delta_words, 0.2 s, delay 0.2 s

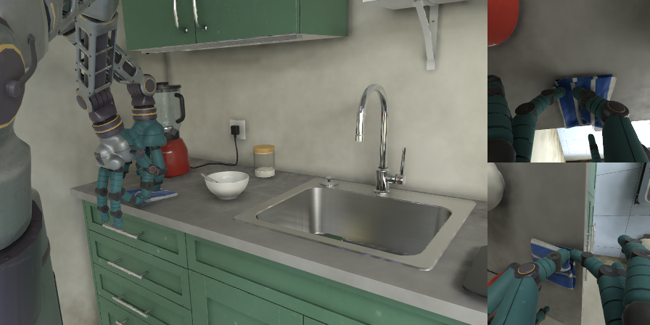R -349 384 1231, 22 94 27, -62 35 -70, 0, tips 0 -14 232, 37 124 232, 0 13 235, -37 124 232. L -350 391 1384, 0 100 1, 68 1 -73, 13, tips 0 23 231, 37 -156 214, 0 -19 234, -37 -158 212. Camera 1332, -1 23 97, 100 4 0

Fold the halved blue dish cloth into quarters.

R right 1 down 2 tipaway 0t500521490i500504498m500469484r500504499 L left 1 down 2 tipaway 0 open 1t500500500i500494495m500499500r500497497
